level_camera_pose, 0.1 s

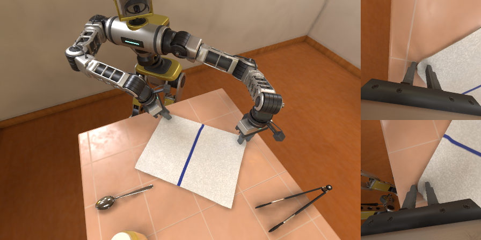R -65 611 465, 47 88 7, 31 -9 -95, 23. L 241 614 341, -8 100 -4, -92 -9 -39, 26. Camera 628, -1 81 58, 100 2 0
R484653366547588507531491405023 L560653335492600496408491461026

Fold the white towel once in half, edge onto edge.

R484653366547588507531491405014 L560654335492600497408491461003
